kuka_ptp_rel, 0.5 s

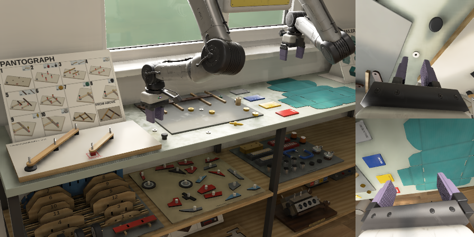R joints -36 17 35 133 34 -106 -12, 165 -447 189, 0 0 -100, 0 -100 0, 94. L joints -51 2 16 124 13 -75 3, 69 326 54, 0 0 -100, -26 97 0, 32. Torso joints 501. Base. Camera -1130 929 600, 80 -47 -38, -50 -87 2

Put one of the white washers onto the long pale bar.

L: PTP_REL {A1 1.55, A2 0.10, A3 -0.49, A4 -5.20, A5 -0.32, A6 3.63, A7 -0.67}
